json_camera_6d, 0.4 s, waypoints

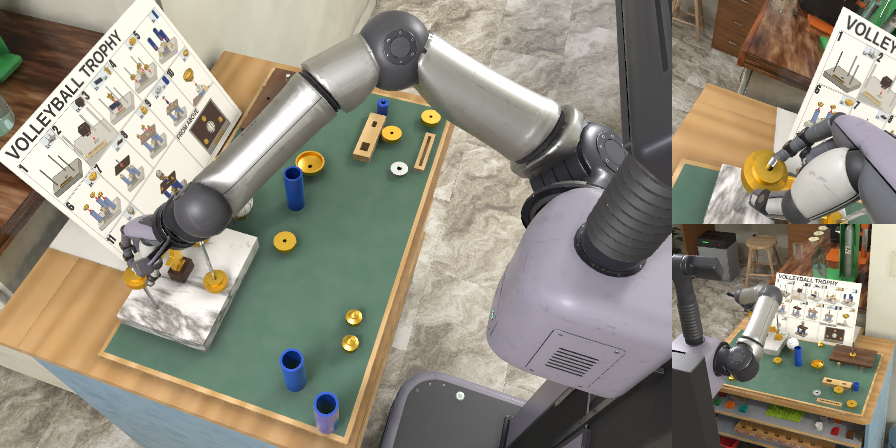R -283 66 817, -24 76 61, -75 -54 37, 19, tips 13 17 105, 13 60 105, 5 37 53, -8 36 47. Base. Camera 866, -1 -56 -83
{"arm": {"position": [-0.283, 0.066, 0.817], "rotation": [-0.614, 0.368, -0.699, -0.752, -0.543, 0.375], "gripper": 0.019, "thumb": [0.013, 0.017, 0.105], "index": [0.013, 0.060, 0.105], "middle": [0.005, 0.037, 0.053], "ring": [-0.008, 0.036, 0.047]}, "base": [0.000, 0.000, 0.000]}

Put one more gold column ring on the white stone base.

{"arm": {"position": [-0.281, 0.074, 0.826], "rotation": [-0.745, 0.249, -0.619, -0.599, -0.658, 0.457], "gripper": 0.005, "thumb": [0.014, 0.031, 0.102], "index": [0.014, 0.047, 0.102], "middle": [0.006, 0.037, 0.053], "ring": [-0.008, 0.035, 0.048]}, "base": [0.000, 0.000, 0.000]}
